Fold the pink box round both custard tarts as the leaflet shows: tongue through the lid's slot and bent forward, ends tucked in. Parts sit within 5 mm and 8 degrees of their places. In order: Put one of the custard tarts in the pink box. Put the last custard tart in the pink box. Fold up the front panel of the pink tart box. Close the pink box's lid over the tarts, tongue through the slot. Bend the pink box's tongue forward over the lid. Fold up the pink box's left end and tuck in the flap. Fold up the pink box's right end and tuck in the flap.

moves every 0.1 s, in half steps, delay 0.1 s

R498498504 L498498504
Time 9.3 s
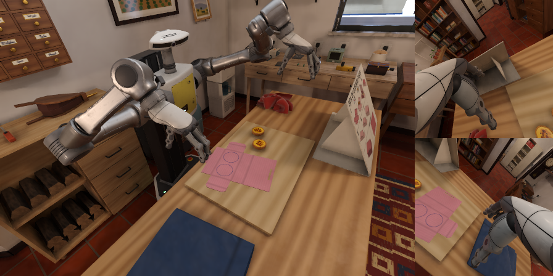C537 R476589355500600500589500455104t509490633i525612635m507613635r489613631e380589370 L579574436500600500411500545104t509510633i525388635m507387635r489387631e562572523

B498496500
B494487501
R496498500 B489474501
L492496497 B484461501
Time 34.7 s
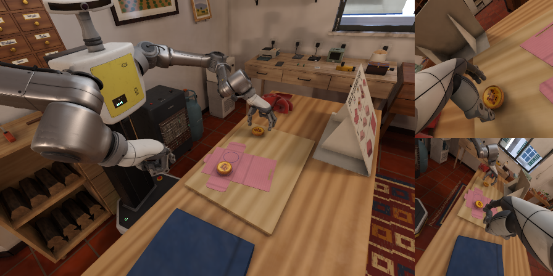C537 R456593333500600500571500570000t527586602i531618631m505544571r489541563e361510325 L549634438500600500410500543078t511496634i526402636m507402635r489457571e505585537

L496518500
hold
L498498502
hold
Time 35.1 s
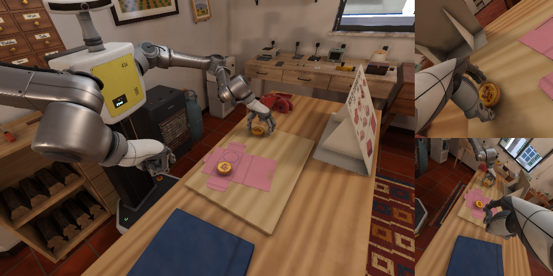C537 R456593333500600500571500570000t527586602i531618631m505544571r489541563e361510325 L549639438500600500410500543078t511496634i526402636m507402635r489457571e505588537

Li500501500m500502500
Lt501497500i500504500m500505500
Lt501493500i500508500m500508500
Lt502491500i500510500m500510500
Lt502490500i500510500m500511500
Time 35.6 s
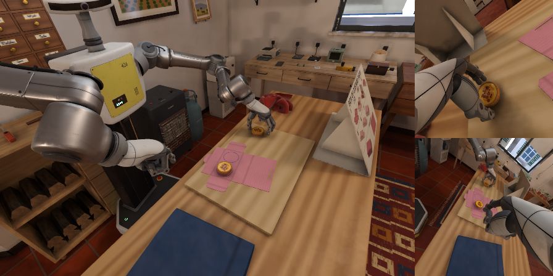C537 R456593333500600500571500570000t527586602i531618631m505544571r489541563e361510325 L549639438500600500410500543070t511493634i526407636m507407635r489457571e505588537

Lt502491500i500506500m500505500
Lt501492500i500505500m500505500
Lt500499500i500502500m500501500
Lt500497499i499504499m500502499r500500497
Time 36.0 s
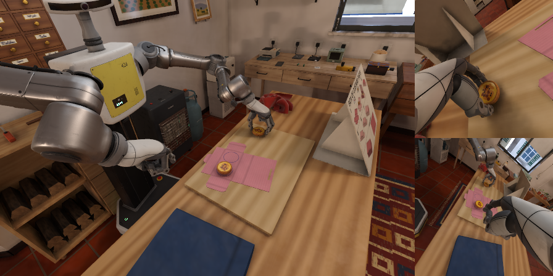C537 R456593333500600500571500570000t527586602i531618631m505544571r489541563e361510325 L549639438500600500410500543053t513485634i526414636m507417636r489457571e505588537

Lt500497499
Lt500494499i499505499m500503499r500500497
Lt500494500i500504500r500500497
Lt500494500r500500497
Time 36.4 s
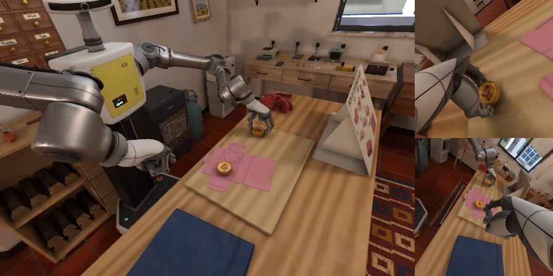C537 R456593333500600500571500570000t527586602i531618631m505544571r489541563e361510325 L549639438500600500410500543053t513486634i525416635m507418635r489457568e505588537

L498496500t500494500m500502500r500499497
L496484498e506488494
L491468491e509482491
L477458480e511482481
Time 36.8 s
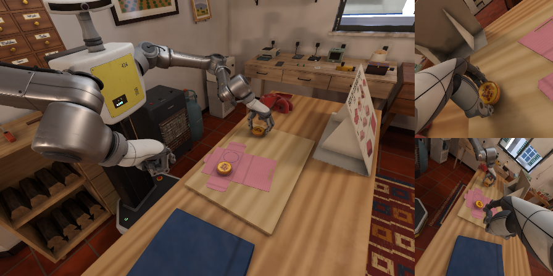C537 R456593333500600500571500570000t527586602i531618631m505544571r489541563e361510325 L549638438500600500410500543053t513486634i526415635m507418635r489456564e505587537

L462454465e512486469
L447460450e513494455
L438468440e512500441
L432478435e510506433
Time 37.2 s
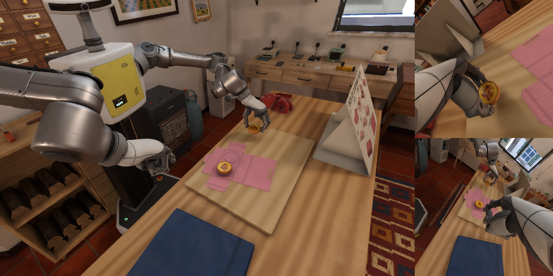C537 R456593333500600500571500570000t527586602i531618631m505544571r489541563e361510325 L541629429500600500410500543053t513486634i526415636m507418635r489456564e507584532

L432480433e509508428
L434490434e507512426
L436498434e503514424
L436508438e497518426
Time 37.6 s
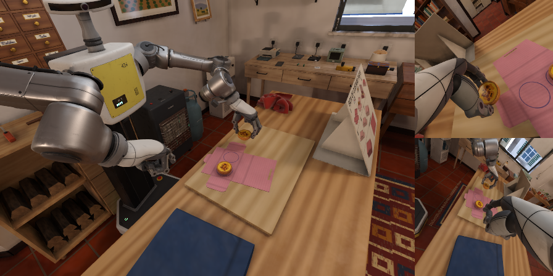C537 R456593333500600500571500570000t527586602i531618631m505544571r489541563e361510325 L527627415500600500410500543053t513486634i526415636m507418635r489456564e509586518

L436512444e492520431
L447520454e490522443
L460524465e491520455
L475526476
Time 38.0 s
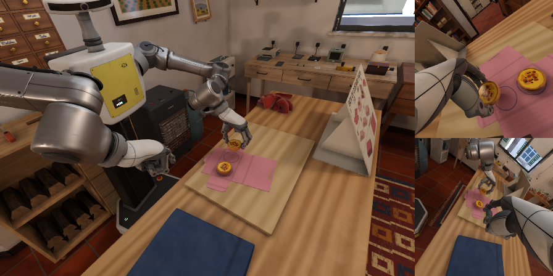C537 R456593332500600500571500570000t527586602i531618631m505544571r489541563e361510325 L516630403500600500410500543053t513486634i526415636m507418635r489456564e508590504

L489522487
L494512496
L498504502
hold
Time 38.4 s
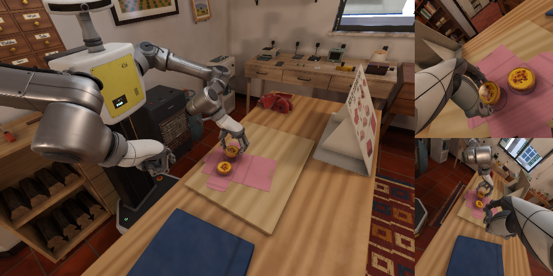C537 R456593333500600500571500570000t527586602i531618631m505544571r489541563e361510325 L513634400500600500410500543053t513486634i526415636m507418635r489456564e507593499

hold
L498506502t500494500r500499499
L498514502t500494500
L500516504t500494500
